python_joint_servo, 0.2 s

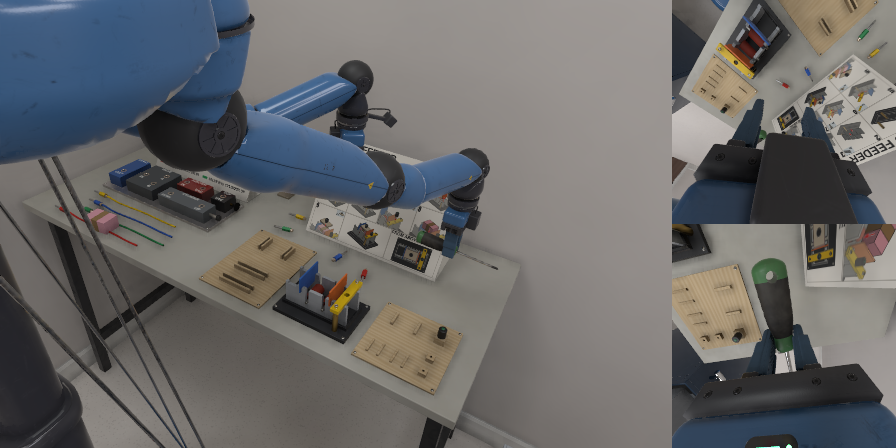R joints 17 54 30 0 -84 74, 679 -395 171, 0 0 -100, 100 0 0, 27. L joints -34 56 54 0 -109 159, 603 -140 323, 0 0 -100, 82 57 0, 56. Torso joints 838. Base. Camera -264 -582 855, 73 39 -57, 50 -86 5
right.servo_j([0.290, 0.936, 0.525, -0.001, -1.463, 1.284])
right.gripper.move(0.027)
left.servo_j([-0.598, 0.970, 0.935, -0.001, -1.909, 2.776])
left.gripper.move(0.056)
torso.move(0.838)
base.move(0.000, 0.000, 0.000)

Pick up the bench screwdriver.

right.servo_j([0.290, 0.904, 0.592, 0.007, -1.491, 1.283])
right.gripper.move(0.000)
left.servo_j([-0.598, 0.970, 0.938, -0.001, -1.912, 2.776])
